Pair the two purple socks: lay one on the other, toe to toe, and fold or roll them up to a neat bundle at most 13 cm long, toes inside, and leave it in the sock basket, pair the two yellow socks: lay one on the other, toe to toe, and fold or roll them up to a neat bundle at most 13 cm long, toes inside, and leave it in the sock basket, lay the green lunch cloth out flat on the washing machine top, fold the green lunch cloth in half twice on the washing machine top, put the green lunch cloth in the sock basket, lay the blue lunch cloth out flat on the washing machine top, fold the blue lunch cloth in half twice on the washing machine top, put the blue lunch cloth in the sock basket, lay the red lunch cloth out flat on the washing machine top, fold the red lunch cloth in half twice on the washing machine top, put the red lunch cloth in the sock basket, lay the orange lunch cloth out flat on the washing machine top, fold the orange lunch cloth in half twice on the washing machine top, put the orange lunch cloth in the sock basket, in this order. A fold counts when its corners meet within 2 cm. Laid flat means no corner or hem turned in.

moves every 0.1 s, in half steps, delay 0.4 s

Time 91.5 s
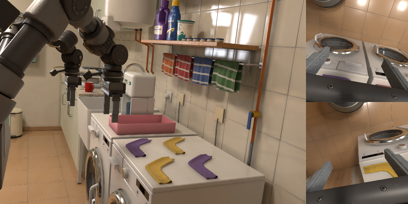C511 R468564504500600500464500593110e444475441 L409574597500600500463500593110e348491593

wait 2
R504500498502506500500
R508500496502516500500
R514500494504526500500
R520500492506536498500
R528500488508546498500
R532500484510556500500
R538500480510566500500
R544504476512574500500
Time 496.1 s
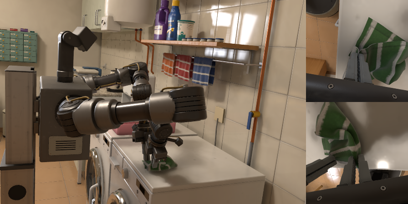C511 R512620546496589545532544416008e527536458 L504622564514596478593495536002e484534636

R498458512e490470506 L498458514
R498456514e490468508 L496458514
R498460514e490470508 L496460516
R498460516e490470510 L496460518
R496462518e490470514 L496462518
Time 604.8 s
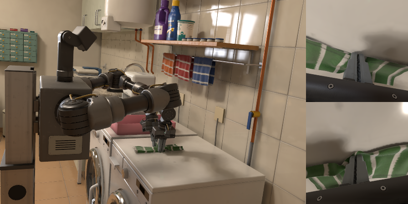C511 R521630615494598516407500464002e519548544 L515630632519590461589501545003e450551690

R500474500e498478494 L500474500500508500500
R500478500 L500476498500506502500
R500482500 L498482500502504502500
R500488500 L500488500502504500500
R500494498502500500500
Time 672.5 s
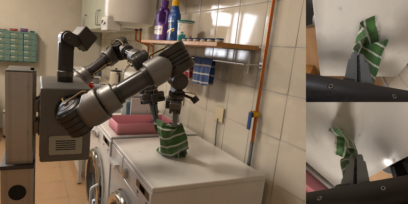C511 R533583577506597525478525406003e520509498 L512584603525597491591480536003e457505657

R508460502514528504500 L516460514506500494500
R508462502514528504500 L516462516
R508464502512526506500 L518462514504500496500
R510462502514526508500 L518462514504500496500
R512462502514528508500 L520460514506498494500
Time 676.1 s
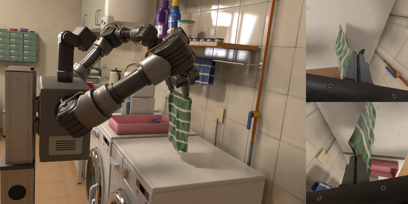C511 R542551579517584552414538466003e517506483 L528550615538592504586463534003e448490645

R520506506502502492500 L518506512504500492500
R528508510502502486500 L526508516504500488500
R534510512502502484500 L530512520506500484500
R536512512502502482500 L532514522506500484500
R534514512504504484500 L532514522506500484500
R532514510504504484500 L530516520506500486500
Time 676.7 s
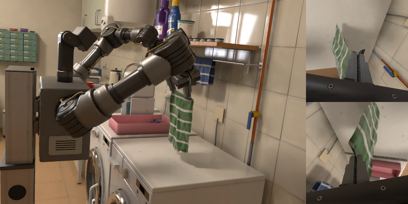C511 R545552580522582552416543467003e518506484 L531551617543590506584458533003e449491646

R526514506502502488500 L522516514504500488500
R518514502500502490500 L512516510504500492500
R506514500 L502516506
R496516498 L494516502
R490518494500500500500 L488516498
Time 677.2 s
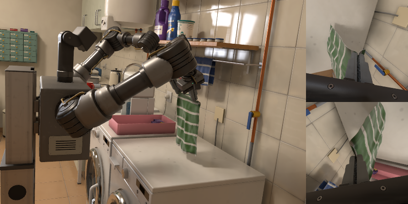C511 R553555583533578554422554470003e520509486 L539555621554584509578446531003e451495650

R486518490 L484516494
R482518488 L480518492
R478520488 L476518492
R476522488 L474520494e492496506
R476524488 L474522494
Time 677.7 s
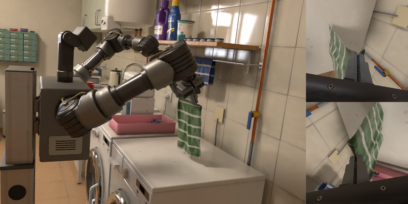C511 R553560583535577554423556470003e521511485 L538560621556583510577444530003e452496652

R476524488 L474524492
R474526486e498500492 L472526490500498502500
R472528486498500502500 L470528490500498504500
R468530484498500504500 L466528490498500506500
R464532484496502506500 L464530490498500506500
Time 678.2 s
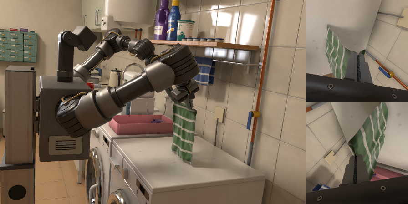C511 R547565581535577554423556470003e522513482 L532565619556582510577444530003e451496654

R464534484496502506500 L462532488498500506500
R462534484496500508500 L460534488498500508500
R462534482496500508500 L460534486498500508500
R462534480496500508500 L460534486498498510500
R462536480496500508500 L460534486498498510500e504500498
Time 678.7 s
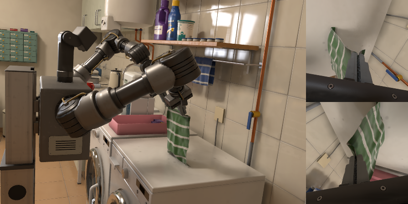C511 R539573578532578553421553470003e523514481 L525572616553584509579447531003e451498655

R462536482494500510500 L460534486496500510500e502502500
R462536482494502510500 L460534486496500510500
R460538482494502512500 L458536488496500512500
R460538482494500512500 L458538486496500514500
R458542480492500516500e504506502 L456542484494500518500
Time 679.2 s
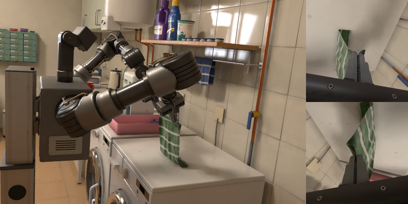C511 R530580574527581552418548468003e524516479 L516580612547588507582453532003e452499656

R456544480492500518500 L454544482494500520500
R456544480490500520500 L454544484494500520500
R456542480490500520500 L454542484492500520500
R460538482492500520500 L460536486492500520500
R464534484492500518500 L464532488494500518500
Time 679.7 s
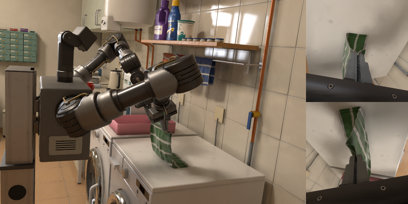C511 R519591570517587547413535466003e526519480 L505591608536593502587466534003e455502657

R474524488494500514500 L472524490496500514500
R482516490494500508500 L480516494498500510500
R490508494 L490508498
R494504496498500502500 Le500496496
hold
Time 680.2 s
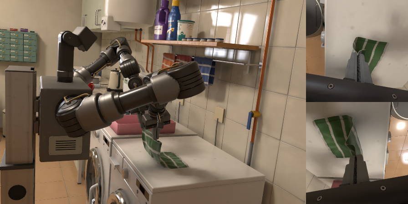C511 R510600567503591542409520464003e528524481 L496600604522598497591481536003e458507659

R500500498
L498498500
hold
hold
hold
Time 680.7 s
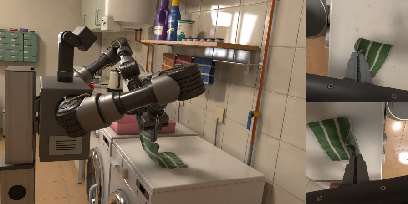C511 R509601566501591541408518464003e528525481 L495601604520598496592483536003e459507658

hold
R504502498496502504500 L502500502500500502500
R508502500492504508500 L506502504
R514506502484506512500 L512506506498500504500
R520508504480508516500 L516508506498500506500
R526512504476510522500 L520510508498500508500
R530512506472512524500 L524512508498500508500
R532512506472512524500 L528512508498500508500
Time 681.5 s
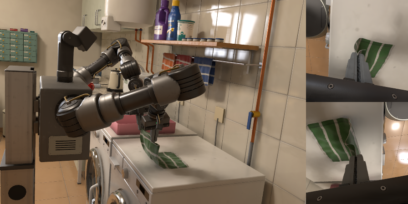C511 R510601566499592538407513465003e529525483 L495601604519598496592484536003e459508659

R532512508474514522500 L528514510498500508500
R532512508478514520500 L526514510498500508500
R530512506482514516500 L526514508498498508500
R528514506488514512500 L526516508498498508500
R528516506492514508500e500508524 L524518506498500506500
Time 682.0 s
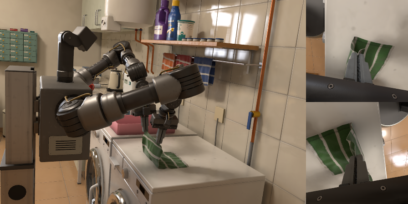C511 R517604568483597519404488474003e530526494 L501604606513599493593491536003e462513659

R528520508494516506500e502510518 L524522506498500506500
R528522508496516504500 L524522506498500506500
R528524506496518504500 L524524506498500508500
R530526506496518504500 L526526506498500508500
R528526506498518504500 L526526506498500506500
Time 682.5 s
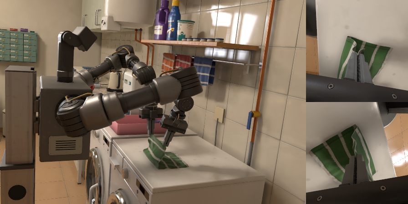C511 R524608570472596511404474488003e530529502 L508608607506599491593497537003e467518659

R526526506498518504500 L524528506498500506500e518518486
R526526504498518504500 L524526504498500506500
R526526504496518506500 L522526504498500506500
R526524506496518506500 L522526504498500504500
R524526508496518506500 L524526506498500504500
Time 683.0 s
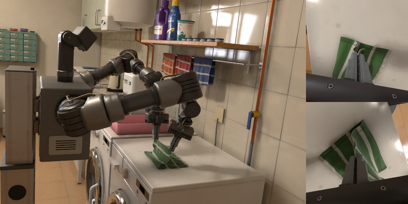C511 R531614572470595512405470502003e531533505 L514614608501599489593504537003e471522657

R526526508496516508500 L524528506498500506500
R526528506496518508500 L524528504498500506500
R524526506496516508500 L522526504498500506500
R520524504496514506500 L520522504498500504500
R516518504498512504500 L514518502
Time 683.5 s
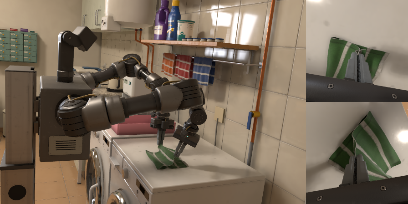C511 R538621573467593514408465519003e533541509 L520622610495599487593509536003e476529652

R510512502498508502500 L508512502
R504504502500504502500 L504504500500500502500
R502500500
L500500500500500500500
hold
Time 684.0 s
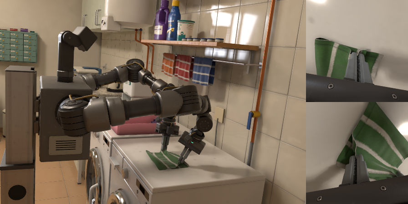C511 R543627575463592516414460531003e533546513 L525627611491598485592514536003e480534649

hold
R500502500498500498500 L498502500502500498500
R500504500 L498506500504500494500
R500508500498500496500 L498510502506500490500
R502508500498500494500 L498510502508500488500
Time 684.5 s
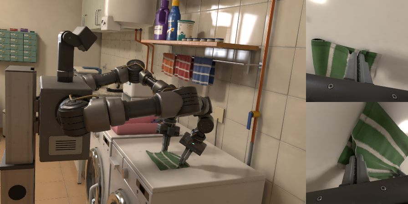C511 R544627575463591517414459532003e533546513 L526628611491598485592514536003e480534649

R502508498496502492500 L498510502506500488500
R504506498496502492510 L500506502504500490505
R504504498496500490506 L500504502
R506500498494500488512 L502502502502500498508
R506498498494500486500 L504502502
